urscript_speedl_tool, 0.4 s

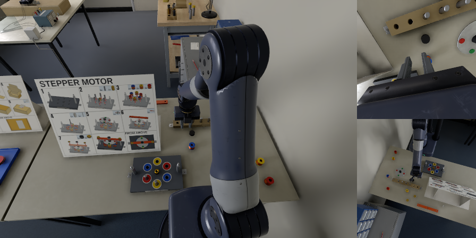R 38 651 451, 0 100 -1, 100 0 6, 28. Base. Head -3 53. Camera 758, 0 80 60, 100 0 0

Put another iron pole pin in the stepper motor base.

speedl(in_tool([0.163, 0.099, 0.013, 0.00, 0.00, 0.00]), a=5)
rq_move(191)
set_base([0.000, 0.000, 0.000])
set_head([0.00, 0.00])
